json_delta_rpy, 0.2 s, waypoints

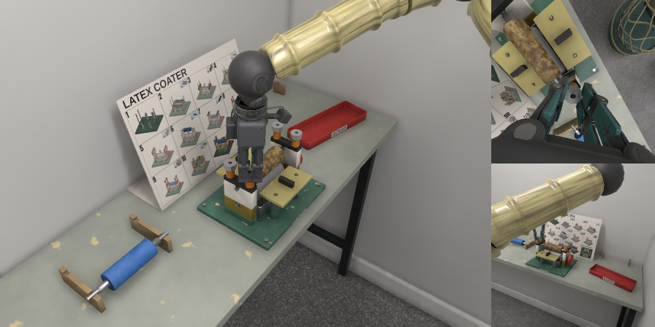R 693 -284 179, 1 0 -100, -40 91 -1, 24. Base. Camera 432 397 792, 29 -72 -63, -93 -37 0

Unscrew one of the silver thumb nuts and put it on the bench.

{"arm": {"position": {"x": -0.1, "y": 0.5, "z": -2.4}, "rotation": {"roll": -0.1, "pitch": 0.4, "yaw": 2.4}, "grip": 0.00}}
